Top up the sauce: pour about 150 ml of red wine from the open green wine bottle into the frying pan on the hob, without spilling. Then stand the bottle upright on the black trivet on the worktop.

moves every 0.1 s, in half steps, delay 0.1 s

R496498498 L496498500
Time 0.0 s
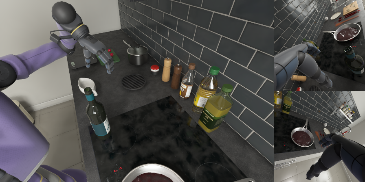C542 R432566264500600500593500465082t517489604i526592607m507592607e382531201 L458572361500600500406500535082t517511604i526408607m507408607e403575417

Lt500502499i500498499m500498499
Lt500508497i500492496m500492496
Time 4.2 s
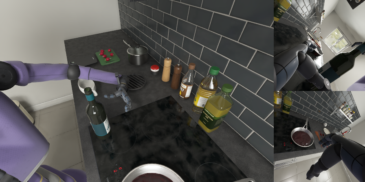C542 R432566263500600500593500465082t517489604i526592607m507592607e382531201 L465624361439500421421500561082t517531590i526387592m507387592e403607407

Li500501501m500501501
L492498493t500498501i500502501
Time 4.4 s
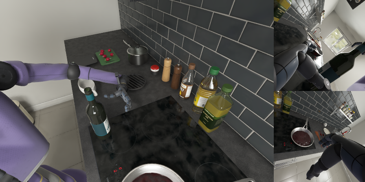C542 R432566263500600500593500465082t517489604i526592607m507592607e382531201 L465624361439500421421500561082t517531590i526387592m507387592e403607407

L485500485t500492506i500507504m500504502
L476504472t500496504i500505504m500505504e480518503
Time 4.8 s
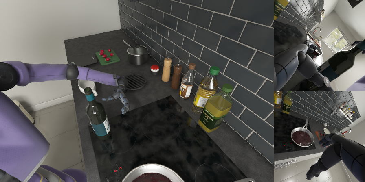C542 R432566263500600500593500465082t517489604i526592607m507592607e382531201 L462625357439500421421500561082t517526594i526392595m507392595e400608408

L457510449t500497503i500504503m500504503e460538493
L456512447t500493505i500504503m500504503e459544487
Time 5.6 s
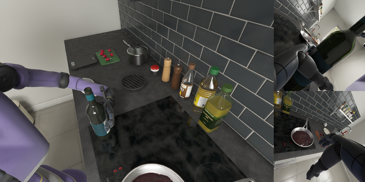C542 R432566263500600500593500465082t517489604i526592607m507592607e382531201 L448629339439500421421500561082t517518601i526401603m507401603e386621405

L496498496t500498501
L498496498t500496501i500506501m500503501
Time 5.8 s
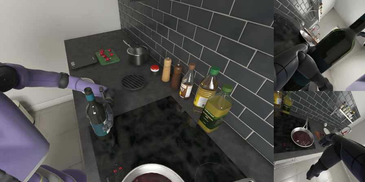C542 R432566263500600500593500465082t517489604i526592607m507592607e382531201 L447630338439500421421500561082t516517601i526403604m507403604e385621405

Lt501486504i500513503m500507502
Lt500496502i500505502m500505502
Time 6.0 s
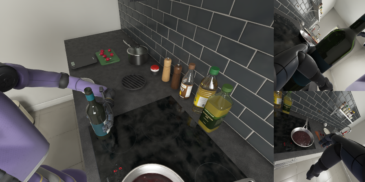C542 R432566263500600500593500465082t517489604i526592607m507592607e382531201 L448630338439500421421500561082t517514602i526406605m507405605e385621405

Li500502501m500502501
Lt500502500i500502500m500502500
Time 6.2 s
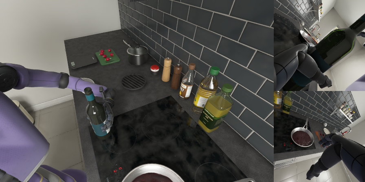C542 R432566263500600500593500465082t517489604i526592607m507592607e382531201 L448629338439500421421500561082t517510604i526409606m507409606e385621405

Lt500499501i500501500m500501500
Lt500498501
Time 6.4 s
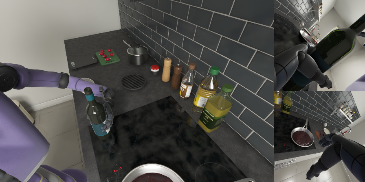C542 R432566263500600500593500465082t517489604i526592607m507592607e382531201 L448629338439500421421500561082t517511604i526410606m507410606e385621405

Lt500497501
Lt500497501
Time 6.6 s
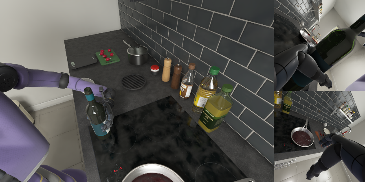C542 R432566263500600500593500465082t517489604i526592607m507592607e382531201 L448629338439500421421500561082t517510605i526410606m507410606e385621405

Lt500492501
hold
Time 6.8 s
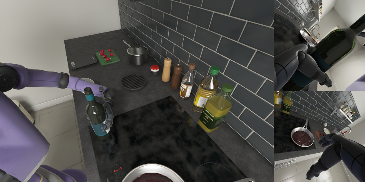C542 R432566263500600500593500465082t517489604i526592607m507592607e382531201 L448629338439500421421500561080t517506605i526410606m507410606e385621405

hold
Lt500496500
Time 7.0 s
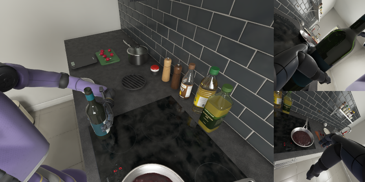C542 R432566263500600500593500465082t517489604i526592607m507592607e382531201 L448629338439500421421500561076t517502606i526410606m507410606e385621405

Lt500496500
hold
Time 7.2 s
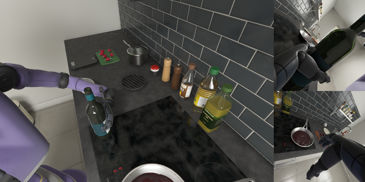C542 R432566263500600500593500465082t517489604i526592607m507592607e382531201 L448629338439500421421500561074t517500606i526410606m507410606e385621405

Lt500496500
Lt500495500
Lt500495500
Lt500491500i500508501m500505501
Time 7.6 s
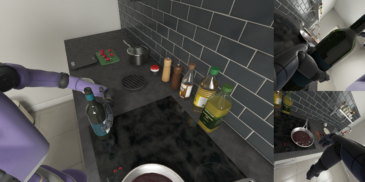C542 R432566263500600500593500465082t517489604i526592607m507592607e382531201 L448629338439500421421500561070t517496606i526410606m507410606e385621405

Lt501476497i500520501m500511501
Lt503462491i500530499m500517501
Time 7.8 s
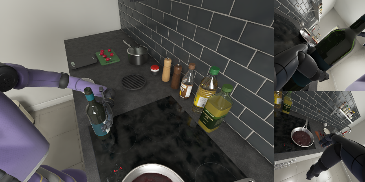C542 R432566263500600500593500465082t517489604i526592607m507592607e382531201 L447629338439500421421500561067t517494606i526411606m507411606e385621405

Lt503460490i500531498m500516501
Lt503462490
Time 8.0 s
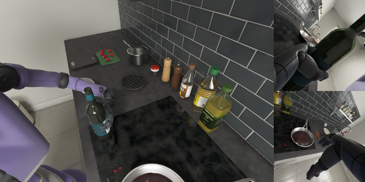C542 R432566263500600500593500465082t517489604i526592607m507592607e382531201 L447629338439500421421500561061t517491605i526414606m507414606e385621405

Li500528498
hold
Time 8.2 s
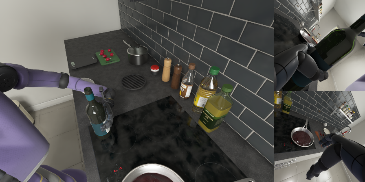C542 R432566263500600500593500464082t517489604i526592607m507592607e382531201 L448629338439500421421500561060t517491605i526416607m507415607e385621405

hold
hold
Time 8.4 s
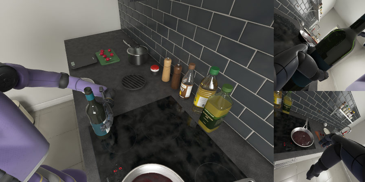C542 R432566263500600500593500464082t517489604i526592607m507592607e382531201 L447629338439500421421500561060t517492605i526415607m507415607e385621405

L498488500
L498476500
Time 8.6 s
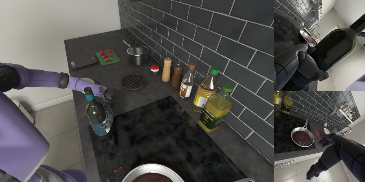C542 R432566263500600500593500465082t517489604i526592607m507592607e382531201 L447629338439500421421500561060t517492605i526415607m507415607e385621405

L498454498
L496442498
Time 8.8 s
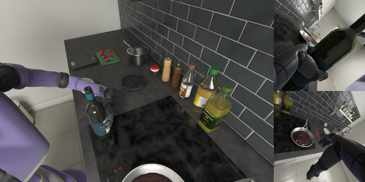C542 R432566264500600500593500465082t517489604i526592607m507592607e382531201 L448628338439500421421499561060t516492605i526415607m507415607e385620406

L496446498
L498460500
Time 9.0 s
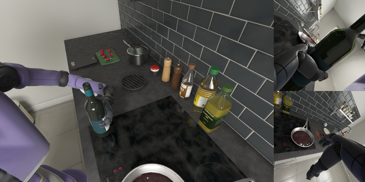C542 R432566264500600500593500465082t517489604i526592607m507592607e382531201 L447623338439500421421499561060t516492605i526415607m507415607e385618407

L498478500
hold
